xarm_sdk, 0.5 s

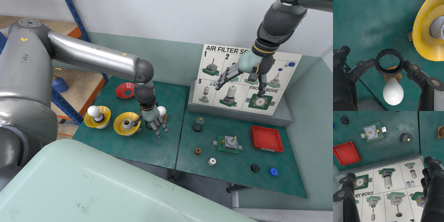R 557 -89 1114, 0 0 -100, 0 100 0, 126, tips 0 -75 145, 23 74 147, 0 74 147, -23 74 147. L 404 226 889, 0 0 -100, 34 94 0, 51, tips 0 37 145, 23 -78 145, 0 -32 146, -23 -84 143. Base. Camera 122 28 1483, 53 21 -82, 37 -93 0
right.set_servo_cartesian([556.6, -89.2, 1113.7, -179.9, -0.1, 180.0])
right.set_gripper_position(850)
right.move_thumb(0.0, -75.3, 145.1)
right.move_index(23.0, 73.7, 146.7)
right.move_middle(0.0, 73.7, 146.7)
right.move_ring(-23.0, 73.7, 146.7)
left.set_servo_cartesian([403.7, 225.7, 888.9, 180.0, -0.1, 160.3])
left.set_gripper_position(343)
left.move_thumb(0.0, 37.0, 144.6)
left.move_index(23.0, -77.6, 144.6)
left.move_middle(0.0, -31.6, 146.4)
left.move_ring(-23.0, -83.8, 143.2)
base.move(0.0, 0.0, 0.0)

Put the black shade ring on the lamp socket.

right.set_servo_cartesian([556.5, -89.4, 1113.0, -179.9, -0.2, 180.0])
right.move_index(23.0, 73.6, 146.8)
right.move_middle(0.0, 73.6, 146.8)
right.move_ring(-23.0, 73.6, 146.8)
left.set_servo_cartesian([396.9, 253.7, 903.4, 180.1, -0.2, 179.9])
left.set_gripper_position(244)
left.move_thumb(0.0, 27.1, 142.9)
left.move_index(23.0, -77.7, 144.5)
left.move_middle(0.0, -17.6, 143.4)
left.move_ring(-23.0, -88.5, 139.3)
base.move(0.1, -0.1, 0.0)
